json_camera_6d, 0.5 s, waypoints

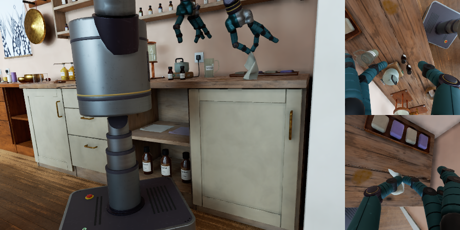R 452 -388 1390, 50 74 46, 86 -33 -40, 0, tips 0 -15 233, 37 125 232, 0 11 235, -37 139 227. L 106 -510 1597, 6 98 20, -82 17 -55, 104, tips 0 68 232, 37 -160 210, 0 -65 234, -37 -164 207. Camera 992, -5 -98 -20
{"right": {"position": [0.452, -0.388, 1.390], "rotation": [0.144, -0.593, 0.792, 0.856, -0.327, -0.401], "gripper": 0.000, "thumb": [0.000, -0.015, 0.233], "index": [0.037, 0.125, 0.232], "middle": [0.000, 0.011, 0.235], "ring": [-0.037, 0.139, 0.227]}, "left": {"position": [0.106, -0.510, 1.597], "rotation": [0.571, 0.132, -0.810, -0.819, 0.167, -0.549], "gripper": 0.104, "thumb": [0.000, 0.068, 0.232], "index": [0.037, -0.160, 0.210], "middle": [0.000, -0.065, 0.234], "ring": [-0.037, -0.164, 0.207]}}

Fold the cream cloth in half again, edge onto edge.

{"right": {"position": [0.454, -0.385, 1.395], "rotation": [0.149, -0.580, 0.801, 0.838, -0.356, -0.414], "gripper": 0.001, "thumb": [0.000, 0.015, 0.217], "index": [0.037, 0.124, 0.232], "middle": [0.000, -0.033, 0.210], "ring": [-0.037, 0.143, 0.224]}, "left": {"position": [0.106, -0.510, 1.595], "rotation": [0.570, 0.133, -0.810, -0.819, 0.166, -0.549], "gripper": 0.105, "thumb": [0.000, 0.067, 0.232], "index": [0.037, -0.165, 0.205], "middle": [0.000, -0.065, 0.234], "ring": [-0.037, -0.163, 0.207]}}
